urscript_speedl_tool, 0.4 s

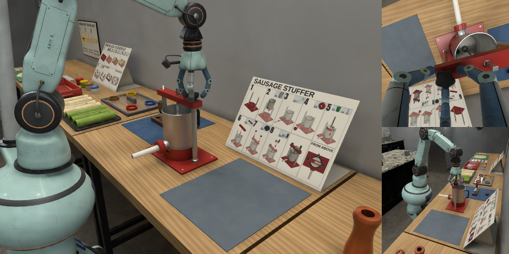R 1 302 971, 0 100 0, 15 0 99, 49, tips 0 -32 146, 28 16 146, -28 16 146. Base. Camera 566, -1 40 92, 100 3 0

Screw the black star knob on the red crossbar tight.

speedl(in_tool([0.000, 0.000, 0.000, 0.00, 0.00, -1.96]), a=5)
rq_move(167)
set_thumb([0.000, 0.000, 0.000])
set_index([0.000, 0.000, 0.000])
set_middle([0.000, 0.000, 0.000])
set_base([0.000, 0.000, 0.000])
